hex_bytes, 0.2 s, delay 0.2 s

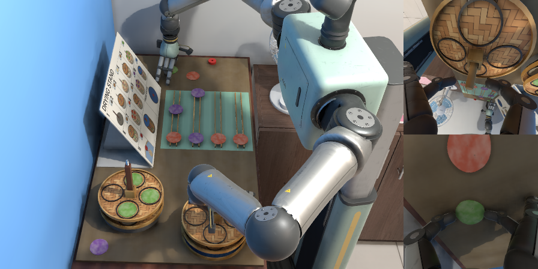R -95 1315 1696, 0 100 1, -32 1 -95, 48, tips 0 -35 133, 23 98 133, 0 31 134, -23 98 133. L 72 1182 906, 19 85 48, -98 16 11, 50, tips 0 35 131, 23 -102 129, 0 -33 132, -23 -102 129. Camera 1332, 2 71 71, 100 -2 0

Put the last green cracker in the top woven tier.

7FE8017F6800800800A9A8008008008007E880F8008008008007E6810800801800800800800998800800800800800800800800800800800800
